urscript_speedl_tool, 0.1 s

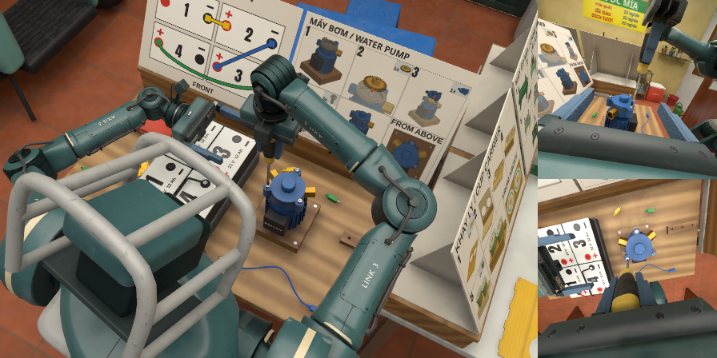R 29 843 591, 1 100 1, 90 0 -44, 29. L -54 919 667, 88 0 -47, -47 0 -88, 110. Base. Camera 1163, 3 85 52, 100 -3 0

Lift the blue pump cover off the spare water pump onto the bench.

speedl(in_tool([-0.006, 0.008, -0.070, 0.00, 0.00, 0.00]), a=5) # right
rq_move(255) # right
speedl(in_tool([0.000, 0.000, 0.000, 0.00, 0.00, 0.00]), a=5) # left
rq_move(0) # left
set_base([0.000, 0.000, 0.00])
